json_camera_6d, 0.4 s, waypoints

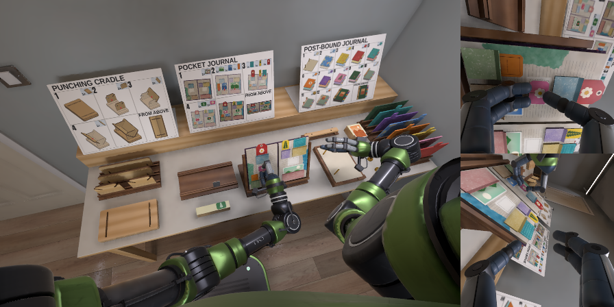R 370 -31 790, -98 -13 17, -14 -18 -97, 50, tips 0 -34 145, 12 33 147, -12 33 146. L 135 61 851, -22 -52 83, -9 -83 -55, 15, tips 0 16 129, 12 -16 130, -12 -16 130. Base. Camera 1703, 0 -53 -85
{"right": {"position": [0.370, -0.031, 0.790], "rotation": [-0.154, 0.975, -0.157, -0.144, -0.180, -0.973], "gripper": 0.050, "thumb": [0.000, -0.034, 0.145], "index": [0.012, 0.033, 0.147], "middle": [-0.012, 0.033, 0.146]}, "left": {"position": [0.135, 0.061, 0.851], "rotation": [-0.972, 0.196, -0.132, -0.094, -0.833, -0.546], "gripper": 0.015, "thumb": [0.000, 0.016, 0.129], "index": [0.012, -0.016, 0.130], "middle": [-0.012, -0.016, 0.130]}, "base": [0.000, 0.000, 0.000]}

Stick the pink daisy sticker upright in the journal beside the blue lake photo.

{"right": {"position": [0.370, -0.031, 0.790], "rotation": [-0.154, 0.975, -0.157, -0.144, -0.179, -0.973], "gripper": 0.050, "thumb": [0.000, -0.035, 0.145], "index": [0.012, 0.033, 0.147], "middle": [-0.012, 0.033, 0.146]}, "left": {"position": [0.135, 0.060, 0.853], "rotation": [-0.972, 0.196, -0.131, -0.094, -0.833, -0.546], "gripper": 0.014, "thumb": [0.000, 0.016, 0.128], "index": [0.012, -0.016, 0.130], "middle": [-0.012, -0.015, 0.130]}, "base": [0.000, 0.000, 0.000]}
